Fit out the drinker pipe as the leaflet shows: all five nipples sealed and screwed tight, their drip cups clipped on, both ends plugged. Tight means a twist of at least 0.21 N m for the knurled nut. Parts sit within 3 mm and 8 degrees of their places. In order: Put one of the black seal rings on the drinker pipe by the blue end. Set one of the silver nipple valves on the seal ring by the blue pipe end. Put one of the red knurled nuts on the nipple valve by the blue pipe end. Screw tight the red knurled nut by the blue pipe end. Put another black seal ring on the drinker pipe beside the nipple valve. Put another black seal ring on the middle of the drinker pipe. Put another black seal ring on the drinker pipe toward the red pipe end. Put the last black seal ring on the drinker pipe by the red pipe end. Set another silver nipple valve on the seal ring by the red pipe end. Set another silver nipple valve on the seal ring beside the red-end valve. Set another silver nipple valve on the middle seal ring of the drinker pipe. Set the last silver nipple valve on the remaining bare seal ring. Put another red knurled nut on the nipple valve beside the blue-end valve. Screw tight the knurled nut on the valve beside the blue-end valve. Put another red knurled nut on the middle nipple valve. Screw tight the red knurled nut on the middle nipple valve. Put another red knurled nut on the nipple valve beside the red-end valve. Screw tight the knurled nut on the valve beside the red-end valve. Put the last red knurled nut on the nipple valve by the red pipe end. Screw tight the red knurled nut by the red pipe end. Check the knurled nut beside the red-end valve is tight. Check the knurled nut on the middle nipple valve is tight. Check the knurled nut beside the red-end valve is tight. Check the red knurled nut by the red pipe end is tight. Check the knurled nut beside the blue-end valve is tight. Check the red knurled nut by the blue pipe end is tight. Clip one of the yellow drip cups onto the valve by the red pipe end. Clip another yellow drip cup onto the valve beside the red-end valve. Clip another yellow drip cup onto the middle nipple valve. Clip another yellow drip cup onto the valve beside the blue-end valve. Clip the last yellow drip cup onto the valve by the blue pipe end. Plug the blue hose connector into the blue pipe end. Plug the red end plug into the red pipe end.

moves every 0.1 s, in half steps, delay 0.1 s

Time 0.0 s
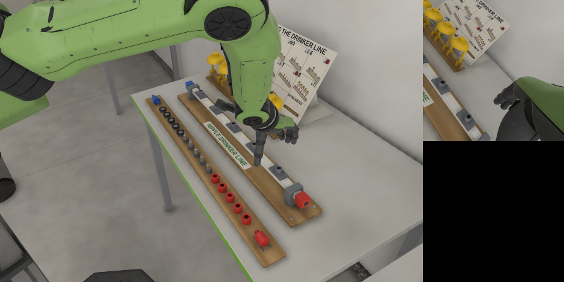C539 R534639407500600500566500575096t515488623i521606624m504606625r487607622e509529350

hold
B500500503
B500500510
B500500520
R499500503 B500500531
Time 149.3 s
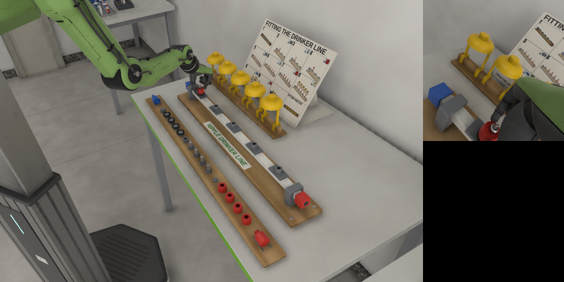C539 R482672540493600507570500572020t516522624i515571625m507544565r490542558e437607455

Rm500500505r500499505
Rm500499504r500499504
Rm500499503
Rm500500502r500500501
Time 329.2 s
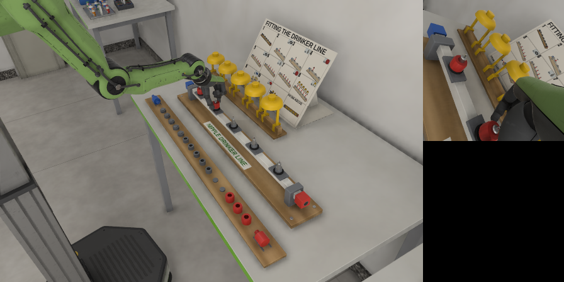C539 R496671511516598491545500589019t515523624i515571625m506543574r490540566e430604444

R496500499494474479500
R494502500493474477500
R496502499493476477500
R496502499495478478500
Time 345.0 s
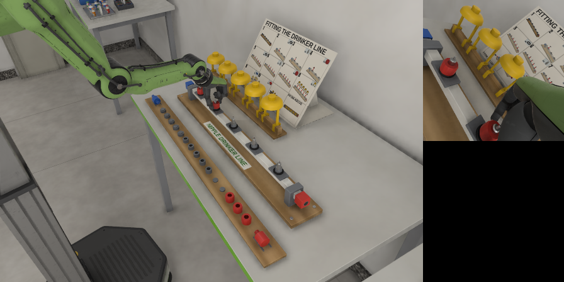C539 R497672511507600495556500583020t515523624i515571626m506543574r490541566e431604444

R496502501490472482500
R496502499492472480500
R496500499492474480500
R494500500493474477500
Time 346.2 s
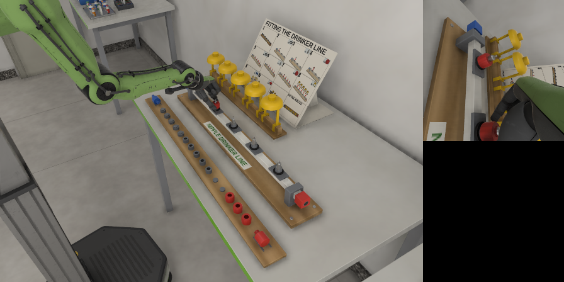C539 R496672511546588493515500599020t515523624i515571626m506543574r490541566e423606442

Rt500505500i500493499
hold
Rt500505500i500494500
Rt500501500i500499500
Rt501506498i501494498m500500499r500500499
Rt501511497i502488496m500500497r500500497
Rt501514496i502486496
Rm500500497r500500497
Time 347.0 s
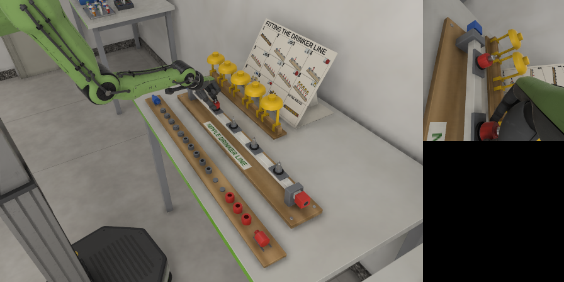C539 R496672511546588493515500599012t515527624i515566625m506543572r490541564e423606442

R500500500501504504500m500500497r500500497
R502498499502510512500m500500497
R504498501503516518500m500500497r500500497
R504498501505520522500
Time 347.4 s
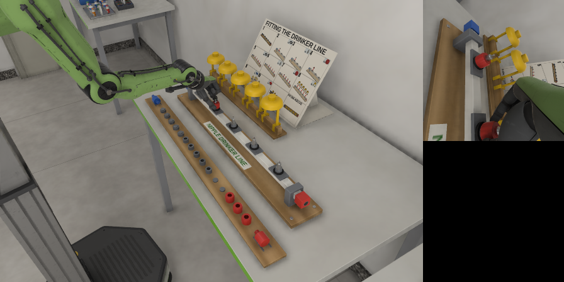C539 R496672511541591492520500598012t515528624i515566625m507543568r490541561e424606442

R504498501505522522500m500500497r500501497
R504498501506524521500
R504498501506524521500
R504498499508526520500m500501498r500501499
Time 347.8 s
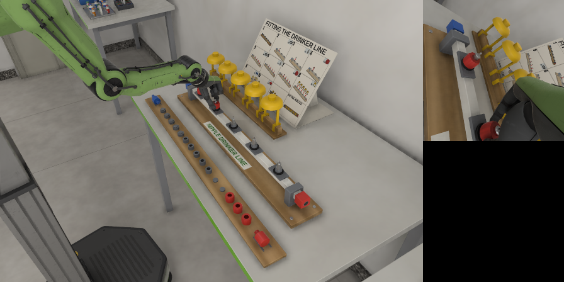C539 R496672512525596490535500594011t514528624i515565625m507543565r490542557e428605444

R504500499508526519500
R504500499510526518500
R504498499509526516500t503508498i501492498m500501499r500501499
R503498497511528515500
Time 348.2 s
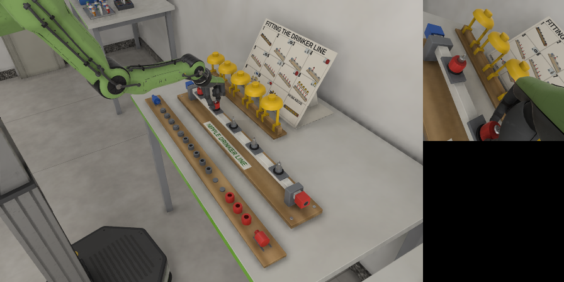C539 R496672512511599493552500586012t513528624i515565625m507544563r490542556e430604444

R503500497511528515500t504508498
R503500497511528515500t503505499i500495499
R501500497512528513500m500499501r500499501
R501500497512526513500m500499502
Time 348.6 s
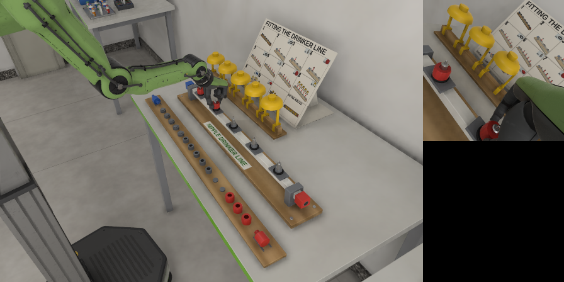C539 R497672511499600500568501574013t515528624i515565625m507545563r490543556e431604444

R501500497512526513500r500499502
R503500497514528512500
R501500497516528510500
R501500496516528510500
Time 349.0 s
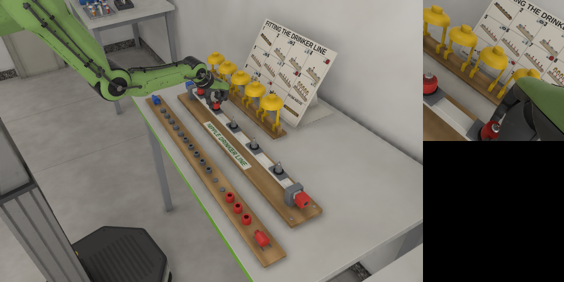C539 R496672512491599511581500559012t515528624i515565625m507544564r490542558e431604442

R501500496516526510500
R501500496518526509500
R501500496518526509500
R501500496519526509500
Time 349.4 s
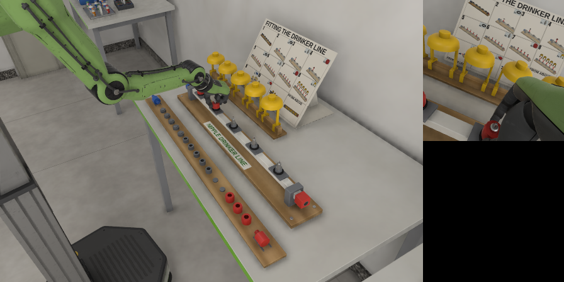C539 R496672511488596525590500543012t515528624i515566625m507544564r490542558e430606440

R501502496519526507500
R501502496521524506500
R501500496519522507500t501504500m500500501
R499500496518518505500
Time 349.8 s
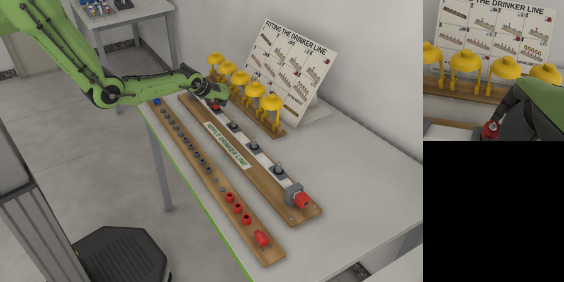C539 R496672511489591540596500527012t515528624i515565625m507544564r490542558e428607437

R499500496513512502500
Rt501506499i501493499
hold
hold
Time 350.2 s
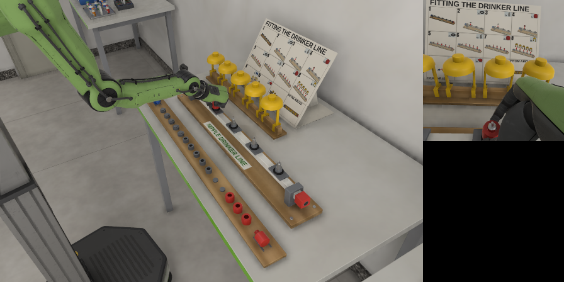C539 R496672511491588547598500520012t515528624i515565626m507544565r490542558e426608435

hold
Rt500503499i500496499
Rt500501500i500501500
Rt500499500i500502500
Rt500497500i500503500
Rt500496500i500504500
Rt500496500i500504500m500500502r500499502
Rm500499505r500499505
Rt500499500i500501500m500500506r500499506
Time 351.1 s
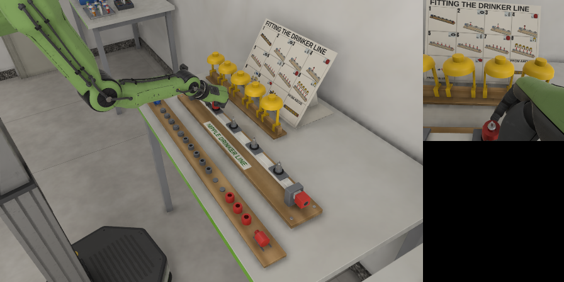C539 R496672511490588547598500520019t515524624i515570626m507544566r490542558e426608435

R500500500496496499500m500500506r500499505
R501500502489488497500i500499500m500500502
R502498506482480495500m500500502r500500502
R500498506479476494500
